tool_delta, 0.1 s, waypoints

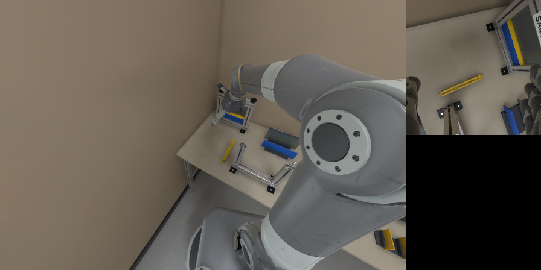R 133 477 570, -4 91 42, 78 -24 57, 152, tips 0 -92 176, 30 91 178, 0 90 178, -30 91 178. Base. Camera 821, 0 76 65, 100 0 0

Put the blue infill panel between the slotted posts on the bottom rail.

R455545517500500500498t500505500i500495500m500495500r500495500 B500500500
